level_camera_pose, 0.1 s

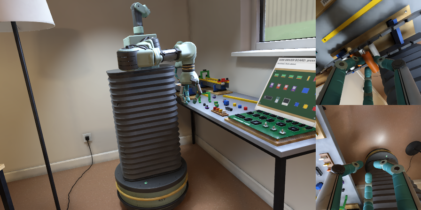R 134 256 1055, -1 100 7, -92 -3 38, 30, tips 0 -23 147, 20 12 147, -20 12 147. L 166 231 1701, 0 100 2, 26 2 -96, 22, tips 0 22 147, 14 -10 145, -15 -10 145. Base. Camera 1093, -2 24 97, 100 10 0
R534564514499600507408497538030t500500500i500500500m500500500 L542558675500600502526502404022t500500500i500500500m500500500 B500500500

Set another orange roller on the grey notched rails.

L545564664501600500526500404008t500496499i499503499m501503499
